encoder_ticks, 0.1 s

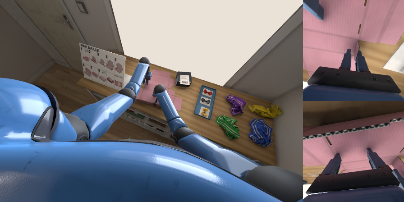R joints -34 23 68 -11 -74 35, 563 60 19, 34 0 -94, -1 100 0, 80. L joints -1 39 48 0 -88 0, 653 205 50, 0 0 -100, 2 100 0, 19. Torso joints 757. Camera 91 16 824, 45 11 -88, 24 -97 0
1661,2306,2825,1920,1201,2447,80,2036,2495,2598,2049,1051,2045,19,757

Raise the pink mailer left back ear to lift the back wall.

1662,2308,2816,1920,1207,2447,80,2034,2502,2575,2050,1065,2047,18,757
